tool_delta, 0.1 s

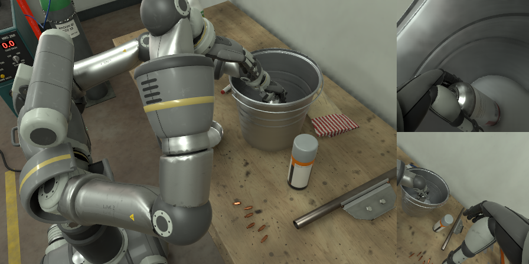R 8 399 499, 0 100 0, 91 0 42, 81, tips 13 -10 103, 18 89 104, 3 89 105, -11 90 102, -24 88 86. L 167 773 798, -6 100 -3, -90 -7 -42, 81, tips 13 9 104, 18 -87 105, 3 -86 105, -11 -83 102, -23 -81 89. Camera 886, -8 74 67, 99 11 0

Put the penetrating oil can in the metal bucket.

R500500500 L500500500t501504499i500500500m501499500r501496500l500495497
